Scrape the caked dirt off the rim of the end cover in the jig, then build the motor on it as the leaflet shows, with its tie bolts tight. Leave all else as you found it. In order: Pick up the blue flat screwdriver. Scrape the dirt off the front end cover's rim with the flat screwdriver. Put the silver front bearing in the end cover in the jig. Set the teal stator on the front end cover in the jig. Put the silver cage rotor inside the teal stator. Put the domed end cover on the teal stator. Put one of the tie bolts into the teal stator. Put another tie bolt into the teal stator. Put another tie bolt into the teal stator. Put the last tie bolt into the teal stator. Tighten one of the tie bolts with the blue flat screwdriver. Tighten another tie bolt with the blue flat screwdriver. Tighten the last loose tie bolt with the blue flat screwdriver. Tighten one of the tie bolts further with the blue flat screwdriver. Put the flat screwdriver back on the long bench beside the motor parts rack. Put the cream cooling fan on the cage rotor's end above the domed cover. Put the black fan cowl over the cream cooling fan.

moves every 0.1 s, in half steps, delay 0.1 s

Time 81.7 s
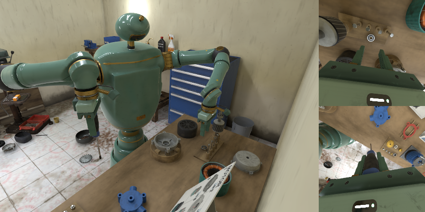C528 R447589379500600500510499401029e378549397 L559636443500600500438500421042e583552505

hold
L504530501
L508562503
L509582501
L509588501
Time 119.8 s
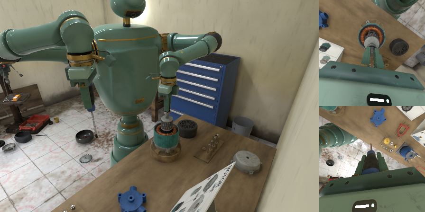C528 R447564379501600499510499401029e379526399 L511601438500600500539500592012e564532485

L498502503
L498504503
L499504502
L500502503
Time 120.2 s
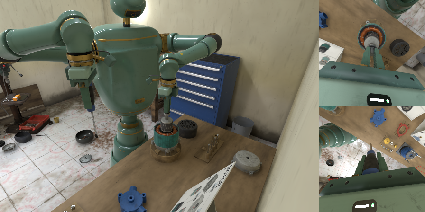C528 R447564379501600499510499401029e379526399 L511603438500600500539500592012e564534485

L500502503
L499504502
L499504502
L499506502
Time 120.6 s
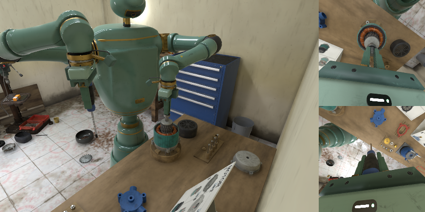C528 R447564379501600499510499401029e379526399 L511606438499600500539500592012e564535485

L500502503
hold
hold
L499492502
hold
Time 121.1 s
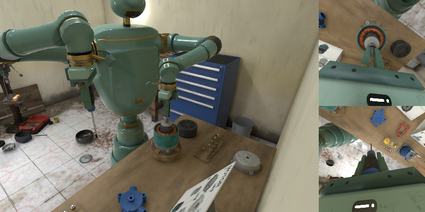C528 R447564379501600499510499401029e379526399 L511607438499600500539500592012e564536485

L499494502
L500498503
L500506503
L500514503
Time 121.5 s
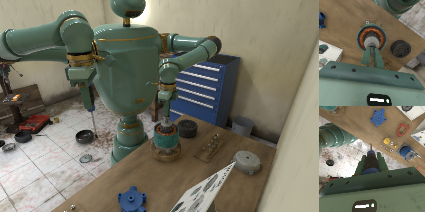C528 R447564379501600499510499401029e379526399 L511608438499600500539500592012e564537485

L499516502
L499516502
L499512502
L500508503
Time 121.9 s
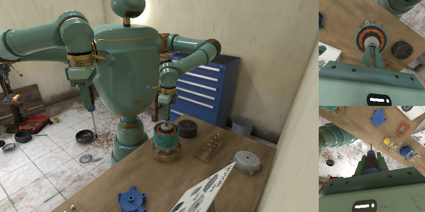C528 R447564379501600499510499401029e379526399 L511613438499600500539500592012e564540484

L500502503
hold
hold
hold
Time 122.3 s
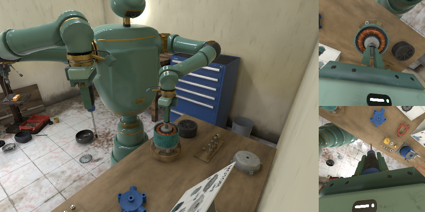C528 R447564379501600499510499401029e379526399 L511615438499600500539500592012e564542484

L499494502
L499498502
L499500502
L500500503
L500500503
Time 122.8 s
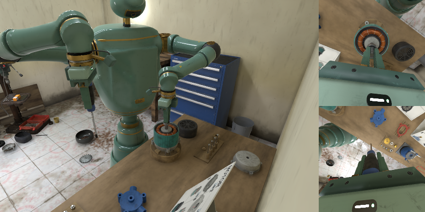C528 R447564379501600499510499401029e379526399 L511616438499600500539500592012e564543484

L500502503
L500502500
L499504502
L500508503
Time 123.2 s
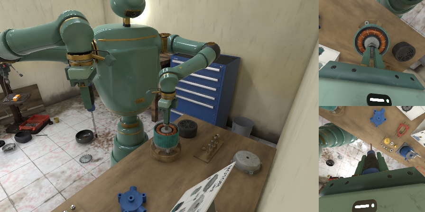C528 R447564379501600499510499401029e379526399 L511617438500600501539500592012e564544484

L500492500
L502492501
hold
hold
